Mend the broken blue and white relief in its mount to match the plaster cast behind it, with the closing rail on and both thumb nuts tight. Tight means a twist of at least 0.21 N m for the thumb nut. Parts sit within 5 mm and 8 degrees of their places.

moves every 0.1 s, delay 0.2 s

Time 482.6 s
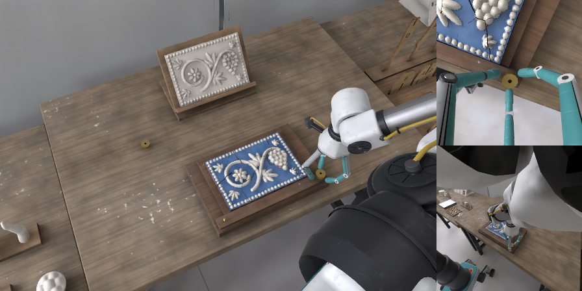C558 R567733377499600500595500532036t500476700i521512699m478512700e631598352

R499500499501460500500
R499500499501448500500
R499499499500440500500
R500498499500437500500
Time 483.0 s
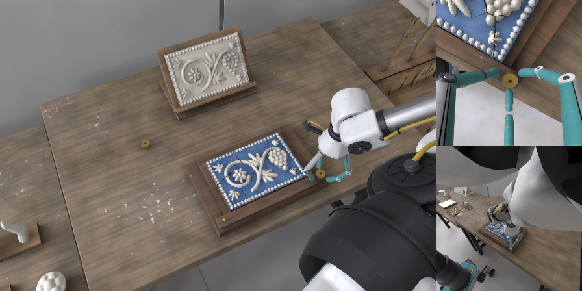C558 R567733377499600500585501553038t500475700i522513699m478513700e631598353

R500498499500436500500
R500498499500436500500
R499499498500436500500
R499499498500435500500
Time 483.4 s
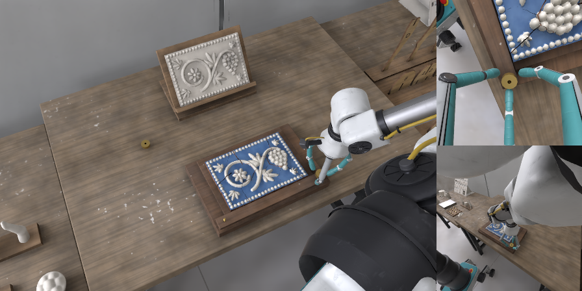C558 R567733377499600500528500596038t500475700i522513699m478513700e631597353

R499499499500435500500
R499499499500436500500
R500499499500436500500
R500499499500436500500
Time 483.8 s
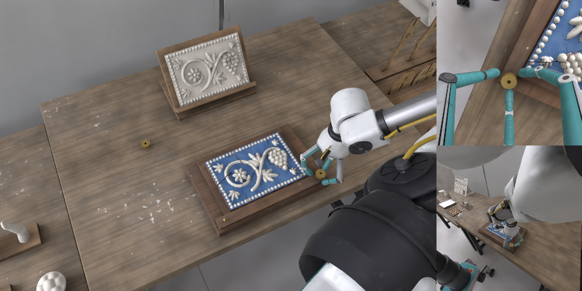C558 R567733377499600499453500588038t500475700i522513699m478513700e630596354

R500499499500436500500
R500499499501436500500
R500499498500436500500
R500499498500435500500e506508494
